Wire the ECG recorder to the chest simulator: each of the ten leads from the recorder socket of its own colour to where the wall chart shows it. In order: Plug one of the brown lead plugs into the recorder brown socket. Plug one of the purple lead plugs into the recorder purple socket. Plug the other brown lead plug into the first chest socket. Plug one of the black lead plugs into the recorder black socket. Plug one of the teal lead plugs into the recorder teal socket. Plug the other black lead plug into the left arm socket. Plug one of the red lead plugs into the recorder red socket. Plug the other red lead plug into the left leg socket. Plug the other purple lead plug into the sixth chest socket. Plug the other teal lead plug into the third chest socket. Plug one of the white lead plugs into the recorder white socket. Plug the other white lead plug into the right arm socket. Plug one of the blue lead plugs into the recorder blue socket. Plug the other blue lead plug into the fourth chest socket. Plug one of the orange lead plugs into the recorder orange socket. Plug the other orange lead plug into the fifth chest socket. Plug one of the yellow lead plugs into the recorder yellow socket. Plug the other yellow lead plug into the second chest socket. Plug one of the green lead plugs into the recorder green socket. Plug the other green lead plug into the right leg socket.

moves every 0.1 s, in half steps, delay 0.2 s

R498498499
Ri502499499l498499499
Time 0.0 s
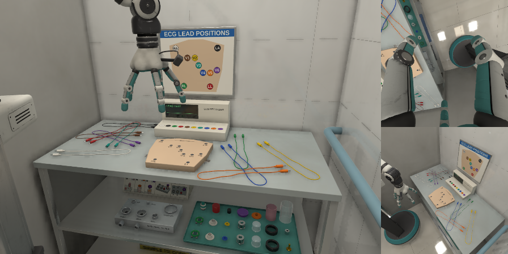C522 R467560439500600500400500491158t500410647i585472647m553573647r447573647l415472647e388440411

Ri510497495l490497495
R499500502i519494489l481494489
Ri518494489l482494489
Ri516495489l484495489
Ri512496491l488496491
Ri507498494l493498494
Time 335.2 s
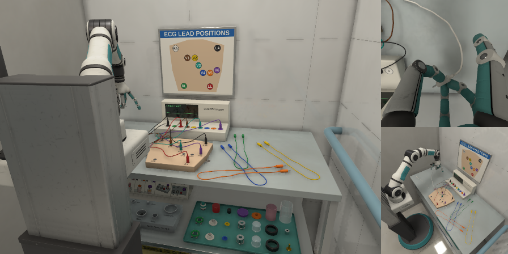C522 R405612606493600503468495595010t500487630i589471645m507511631r493511631l409471645e422516508

R590492564525538527500
R589494566526538525500
R584494562524534521500
R576496552521530515500
R564502536516518509500
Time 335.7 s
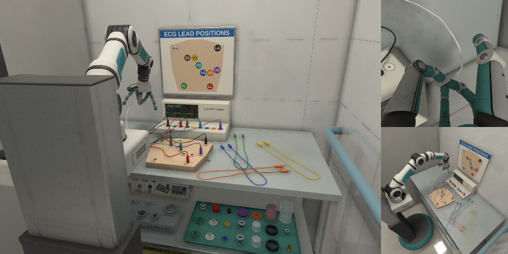C522 R428610625476593528510473596009t500487630i589471645m507511631r493511631l409471645e436521511

R547504522507508504500
R526502509
hold
R503498497503500500500
hold
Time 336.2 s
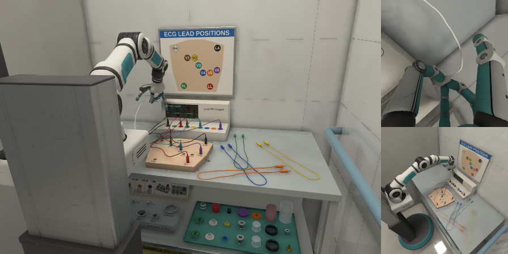C522 R440611633475589539523467592009t500487630i589471645m507511631r493511631l409471645e441525512

hold
Ri507498496r497505501l496498497
Ri509497495r497504499l494498496
Ri510497494r497504500l493497495
Ri509497494r496504504l491497494
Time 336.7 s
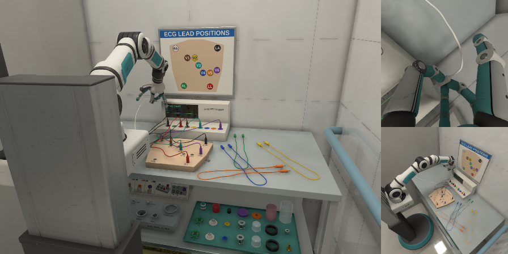C522 R440611633475588540523466591010t500488630i591471644m507511631r492512631l408470644e441525512

Ri508497494m497491493r499499502l491497494
Ri508497494r501497501l491497494
Ri508497494r502497501l492498494
Ri508497493l493498494
hold
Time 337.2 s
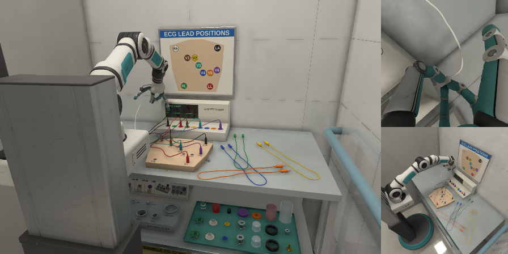C522 R440611633475588539523466591012t500489629i604466635m506512631r490514633l396466636e441525512

hold
R511500494
R520502489
R522498487500502497500
R516494487498502493500
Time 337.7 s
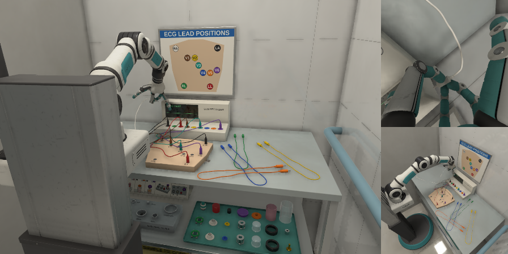C522 R442612633475588539523466591012t500489630i610464630m506512631r490514635l390464631e442524512

R512490489498504490500
R509490492496504489500
R509488492496506486500
R509488492496506486500
R509488492498504487500
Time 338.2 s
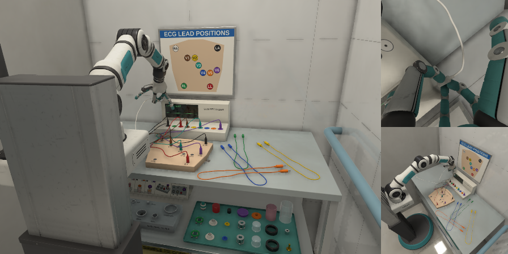C522 R445611631482591538523466591012t500489630i610464630m507511631r491514635l390464631e441521510

R509490492498504487500
R509490492496506486500
R511490494496506486500
R512492492498504487500
R512494492498504487500r499500502l498499498
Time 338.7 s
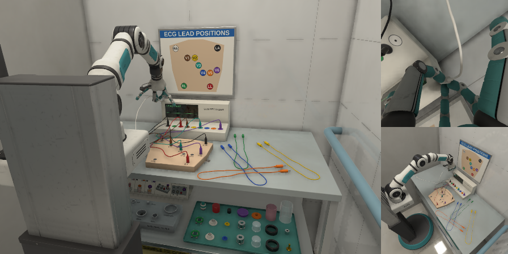C522 R447608629496593536523466591012t500488630i610464630m507511631r490514635l390464631e438519510

R512494492496504486500
R514494493495504488500r499501503
R518494494498504493500r499502503
R521494491r499502503
R510490485m494491492r499502503
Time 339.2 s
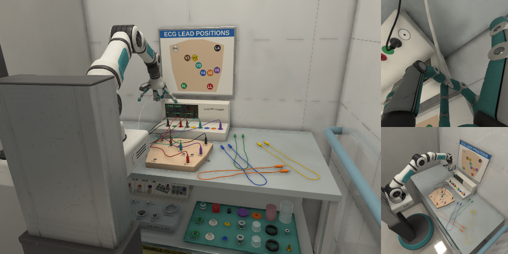C522 R451607628507594533522466591013t500488630i610464630m508512631r489514638l389464629e437519510

R497486476498500499500
R494484452490500502500
R500490426481500510500
R516516411465500520500
R527546413455498525500
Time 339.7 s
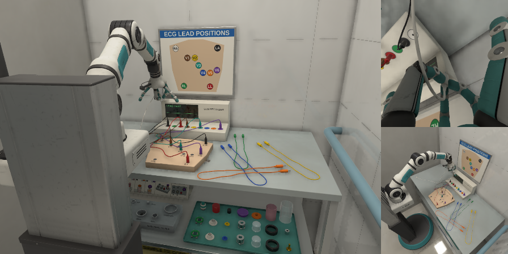C522 R452605621507596529523470593014t500490629i610464630m506512631r488517641l389464629e437511505

R524576436465498520500
R513588461480498511500
R503580479
R502562489497500503500
R501534493
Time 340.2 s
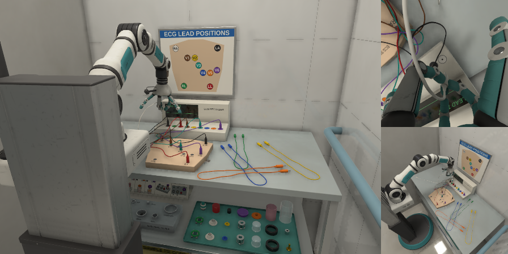C522 R456621604492600502524500597014t500490629i610464630m506512631r488517641l389464629e443520509

R503510497
R501498498
hold
hold
R504504498500500494500
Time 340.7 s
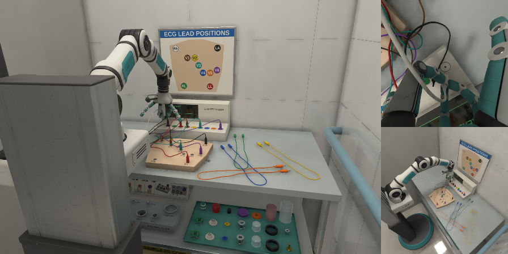C522 R456628603491600502524500597014t500490629i610464630m506512631r488517641l389464629e444523510

R506510500498500490500
R504512498496500489500
R503510500498500490500
R503504500501500493500
hold
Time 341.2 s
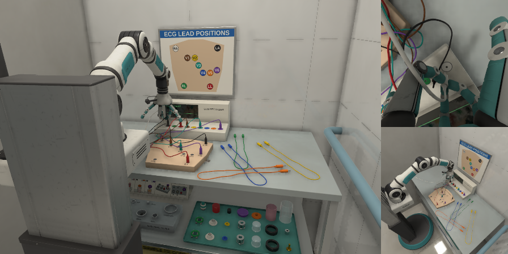C522 R457630603498600500524501597014t500490629i610464630m506512631r488517641l389464629e442525512

hold
hold
R497500497
R491504495
R490508494
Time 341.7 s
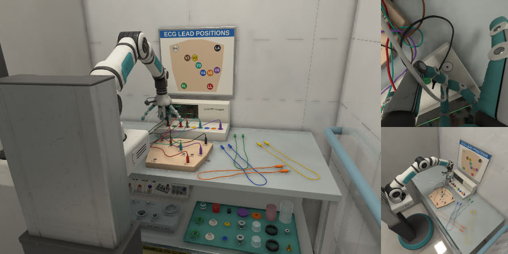C522 R457631603500600500524500597014t500490629i610464630m506512631r488517641l389464629e442525512

R491506495
R494506498
R497506497
R500506497
R503506497
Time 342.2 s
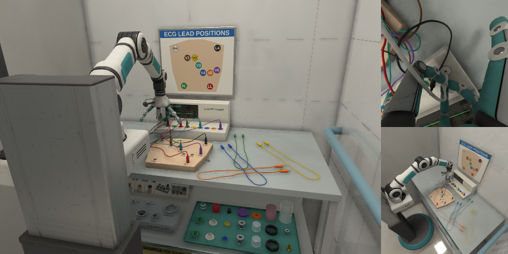C522 R454633603500600500524500597014t500490629i610464630m506512631r488517641l389464629e441525512

R503506497
R501506496
R501506496
hold
hold
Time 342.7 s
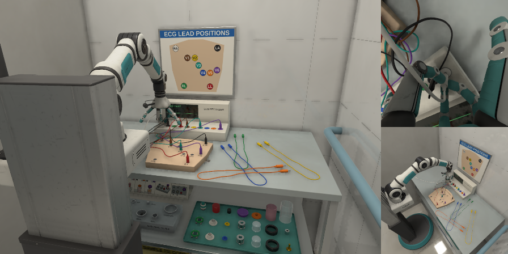C522 R454634603500600501524499597013t500490629i610464630m506512630r488517641l389464629e441526512

hold
R504494498
R505488497
R508484497
R510482498r500501500
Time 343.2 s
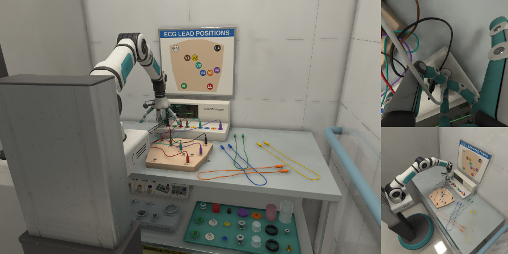C522 R454634603500600500524500597012t500490628i610464630m506510629r488517641l389464629e441526512

R508484499r500500502
R508484499r502497501
R500502497r503496500
Rr503496500
Rr502497501
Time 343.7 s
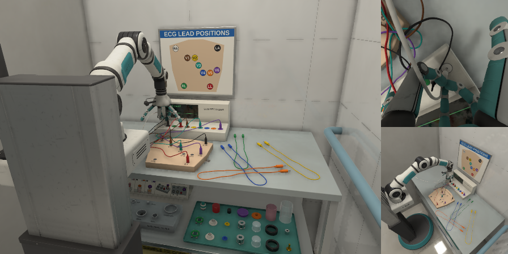C522 R456631603500600500524500597006t500494625i610464630m504506626r489516643l389464629e441525512

Rr502497500
Rr502496500
Rt500492507i499501502m505505507r500499491l501501502
Rt500489508m507508507r498502489
Rt500487506i499501501m508510506r495508494l500500501
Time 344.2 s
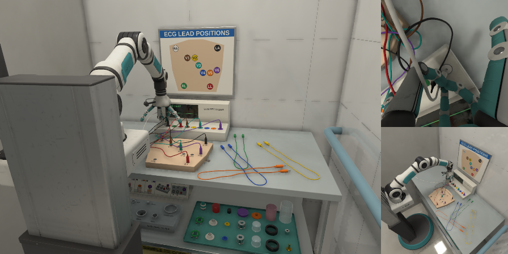C522 R456632603500600500524500597002t500494625i610464630m504506626r492512643l389464629e441525512

Rt500491502i502499499r496506496l499499499
Ri503499498r498503499
Rm501502500l499500499
hold
R503498497
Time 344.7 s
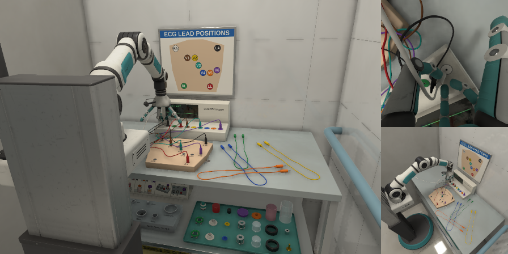C522 R456632603500600500524500597024t500480632i613463629m512516633r488516633l388463630e441525512

R504498495
R507498492
R509498492
R511498494
R510498495
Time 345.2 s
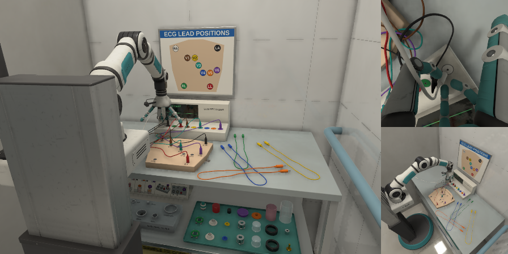C522 R457632602500600500524500597025t500479632i613463629m512516633r488516633l387464629e442524512

hold
hold
hold
hold
R501500496
R501504496
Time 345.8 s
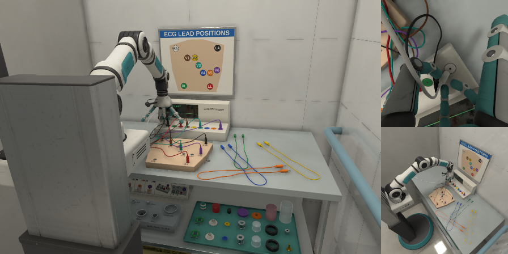C522 R458632602500600500524500597025t500479632i613463629m512516633r488516633l387464629e442524511

R503506497
R503508497
hold
hold
hold
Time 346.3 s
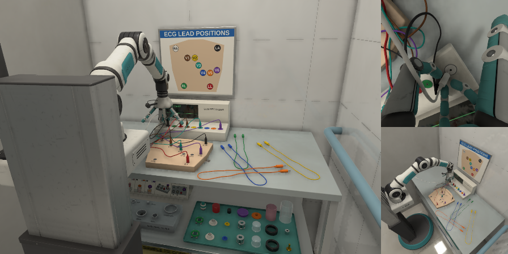C522 R458634602500600500524500597025t500479632i613463629m512516633r488516633l387464629e442525512

Rt500503500m498497500r502497500
Rt500505500m497496500r503496500
Rm497496500r503496500
Rt500504501m497496500r503496500
Rt500504501m497496500r503496500
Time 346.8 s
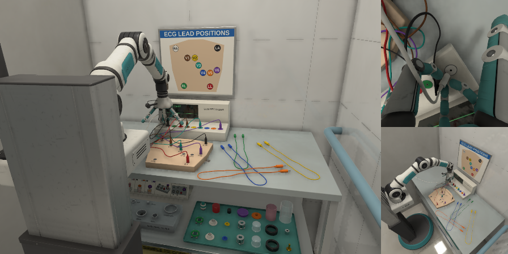C522 R458634602500600500524500597017t500483632i613463629m510513633r491513633l387464629e442525512

Rt500505500m497496500r503496500
Rt500506500m498498500r503495500
Rt500503498m498497498r502497498
Rt500508494i498501502m495493494r504494494l504501504
Rt500512490i494502505m493490491r507490491l506502505
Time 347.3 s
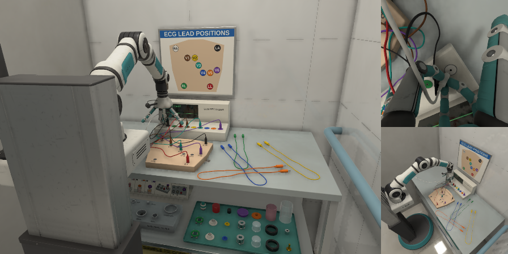C522 R458634602500600500524500597010t500487634i613463629m508511634r493510635l387464629e442525512

Rt500510493i493502506m494491493r506492493l506502505
Rt500509494i494502505m494492494r505492494l506502505
Ri494502505l506502505
Ri494502505l506502505
Rt500510493i494502504m493491493r506491493l506502504
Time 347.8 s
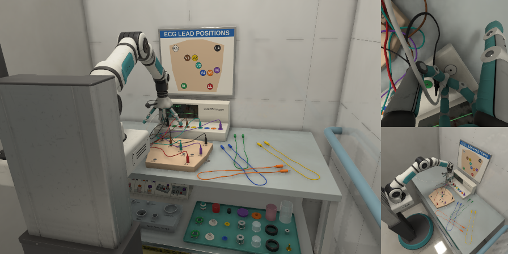C522 R458634602500600500524500597009t500488633i605466636m508510634r493510633l395466636e442525512

Rt500511492i495501503m493491492r506491492l506502504
Rt500512491m492490491r507490491l505502503
Ri496501503l506502504
Ri495502503
Ri496502502l504501502
